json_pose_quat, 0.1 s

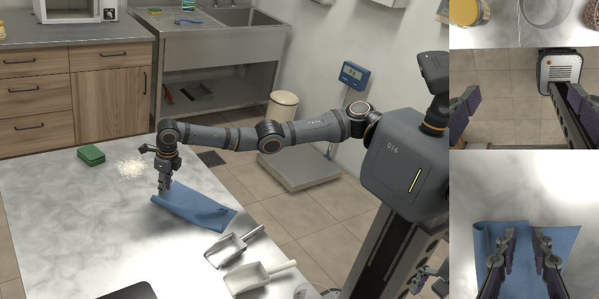R 627 -469 31, -3 -5 -100, -82 -57 5, 21. L 402 337 238, 0 0 -100, 0 -100 0, 106. Camera 1118 483 900, -50 -67 -54, -84 52 14
{"right": {"position": [0.627, -0.469, 0.031], "rotation": [0.029, 0.887, -0.461, -0.004], "gripper": 0.021}, "left": {"position": [0.402, 0.337, 0.238], "rotation": [0.000, -1.000, 0.000, 0.001], "gripper": 0.106}}

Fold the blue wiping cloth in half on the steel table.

{"right": {"position": [0.627, -0.470, 0.024], "rotation": [0.027, 0.885, -0.464, -0.001]}, "left": {"rotation": [0.000, -1.000, 0.000, 0.000]}}
